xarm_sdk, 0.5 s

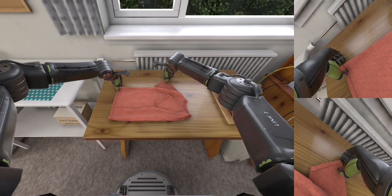R 697 -131 15, -3 0 -100, 100 -2 -3, 29, tips 15 24 125, 21 69 125, 4 66 125, -12 66 122, -28 69 109. L 626 176 16, -4 0 -100, -100 5 4, 29, tips 15 -25 124, 21 -71 125, 4 -67 125, -12 -67 122, -28 -67 109. Base. Head 0 49. Camera 101 0 512, 66 0 -75, 0 -100 0
right.set_servo_cartesian([696.9, -130.6, 15.2, -178.1, -0.1, 89.1])
right.set_gripper_position(253)
right.move_thumb(15.1, 24.0, 124.5)
right.move_index(20.9, 68.9, 125.0)
right.move_middle(3.9, 66.2, 125.2)
right.move_ring(-12.4, 66.4, 121.6)
right.move_little(-27.6, 69.0, 109.3)
left.set_servo_cartesian([625.6, 175.7, 15.5, 178.0, 0.1, -93.1])
left.set_gripper_position(258)
left.move_thumb(14.9, -24.9, 124.4)
left.move_index(20.9, -71.4, 125.4)
left.move_middle(4.0, -66.8, 125.1)
left.move_ring(-12.3, -66.9, 121.8)
left.move_little(-27.6, -67.3, 109.1)
base.move(0.0, 0.0, 0.0)
head.move(-0.1, 48.8)

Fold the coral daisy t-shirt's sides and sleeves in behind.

right.set_servo_cartesian([697.3, -130.8, 14.3, -178.1, 0.0, 89.1])
right.set_gripper_position(101)
right.move_thumb(15.1, 33.2, 124.3)
right.move_index(20.9, 61.1, 125.1)
right.move_middle(3.9, 56.5, 125.2)
right.move_ring(-12.4, 56.6, 121.7)
right.move_little(-27.7, 59.2, 109.3)
left.set_servo_cartesian([619.2, 176.5, 12.4, 177.5, 0.2, -93.2])
left.set_gripper_position(105)
left.move_thumb(15.0, -33.6, 124.5)
left.move_index(20.9, -61.9, 125.6)
left.move_middle(4.0, -57.1, 125.2)
left.move_ring(-12.3, -57.1, 121.8)
left.move_little(-27.6, -57.5, 109.1)
base.move(0.0, 0.1, 0.0)
